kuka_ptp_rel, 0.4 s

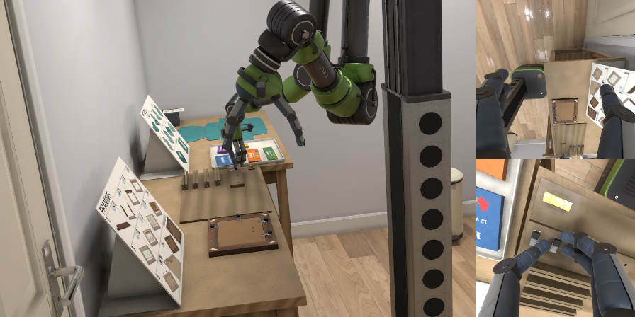R joints 41 2 74 -23 -41 -146, 389 -530 854, -3 0 -100, -46 89 1, 15, tips 0 -17 146, 12 15 147, -12 15 146. L joints 54 6 129 37 -108 137, 358 496 1192, 2 2 -100, 99 -14 2, 126, tips 0 75 145, 12 -74 147, -12 -74 147. Torso joints 828. Base. Camera 447 1669 1502, -3 -96 -28, -99 6 -11

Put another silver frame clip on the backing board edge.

R: PTP_REL {A1 -0.49, A2 0.39, A3 -1.51, A4 -1.45, A5 0.53, A6 2.21}
